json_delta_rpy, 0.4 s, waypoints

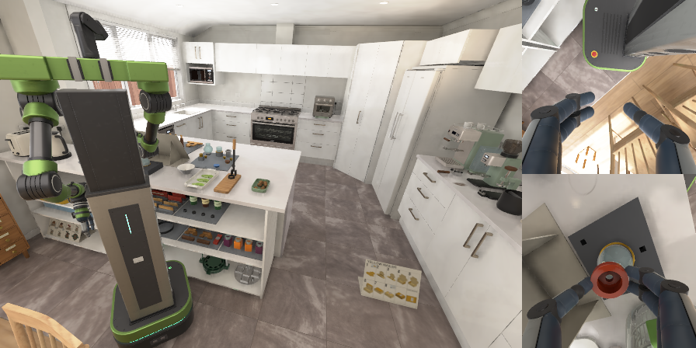R 623 -93 1049, 7 -13 -99, -47 87 -14, 41, tips 0 -29 144, 12 30 146, -12 29 146. L 37 220 834, 0 0 -100, -100 0 0, 40, tips 0 29 145, 12 -28 146, -12 -28 146. Base. Camera -1209 -162 1675, 79 -43 -44, -45 -89 4

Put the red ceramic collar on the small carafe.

{"right": {"position": {"x": -2.1, "y": 2.8, "z": -5.6}, "rotation": {"roll": -1.0, "pitch": -0.6, "yaw": 0.1}, "grip": 0.21, "thumb": {"thumb_x": 0.0, "thumb_y": 28.2, "thumb_z": -10.1}, "index": {"index_x": 0.0, "index_y": -26.8, "index_z": -8.9}, "middle": {"middle_x": 0.0, "middle_y": -26.9, "middle_z": -9.0}}, "left": {"position": {"x": -0.1, "y": 0.2, "z": -0.1}, "rotation": {"roll": 0.1, "pitch": 0.0, "yaw": 0.0}, "grip": 0.32, "thumb": {"thumb_x": 0.0, "thumb_y": 0.3, "thumb_z": 0.0}, "index": {"index_x": 0.0, "index_y": 0.6, "index_z": 0.1}, "middle": {"middle_x": 0.0, "middle_y": 0.6, "middle_z": 0.1}}, "base": {"forward": 0.1, "left": 0.2, "turn_left": 0.0}}
